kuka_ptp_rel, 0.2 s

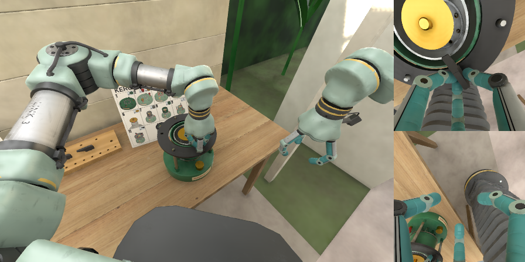R joints 108 48 -101 115 -111 105 44, 441 -225 260, 0 0 -100, -98 19 0, 65, tips 0 -41 143, 35 20 142, -35 20 143. L joints 101 26 -101 112 -115 96 10, 448 75 207, 4 -1 -100, 70 -71 3, 8, tips 0 15 147, 6 -8 144, -6 -8 144. Torso joints 403. Base. Camera 106 15 639, 68 14 -72, 20 -98 0

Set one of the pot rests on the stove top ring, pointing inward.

R: GRIP(65.1)
L: PTP_REL {A1 0.22, A2 0.02, A3 0.10, A4 0.03, A5 0.18, A6 0.15, A7 -0.08}
L: GRIP(12.6)
L: SET_thumb({thumb_x 0.0, thumb_y 3.3, thumb_z 0.5})
L: SET_index({index_x 2.2, index_y -2.1, index_z 0.5})
L: SET_middle({middle_x -2.6, middle_y -2.1, middle_z 0.5})
